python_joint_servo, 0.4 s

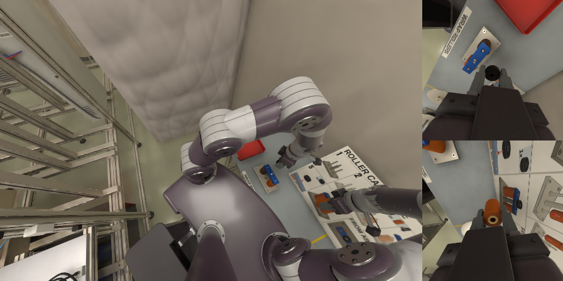R joints 14 15 30 112 0 22 -82, 366 -265 1034, 0 0 -100, 93 -37 0, 38. L joints -34 25 28 96 1 32 132, 378 -27 1031, -1 0 -100, 99 15 -1, 33. Torso joints 831. Base. Camera -16 45 1687, 31 33 -89, 73 -69 0
right.servo_j([0.244, 0.263, 0.527, 1.959, 0.000, 0.389, -1.437])
right.gripper.move(0.038)
left.servo_j([-0.591, 0.434, 0.487, 1.670, 0.015, 0.556, 2.295])
left.gripper.move(0.033)
torso.move(0.831)
base.move(0.000, 0.000, 0.000)

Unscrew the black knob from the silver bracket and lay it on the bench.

right.servo_j([0.245, 0.261, 0.527, 1.962, 0.000, 0.390, -1.439])
right.gripper.move(0.024)
left.servo_j([-0.446, 0.704, 0.379, 1.353, 0.012, 0.701, 1.566])
left.gripper.move(0.020)
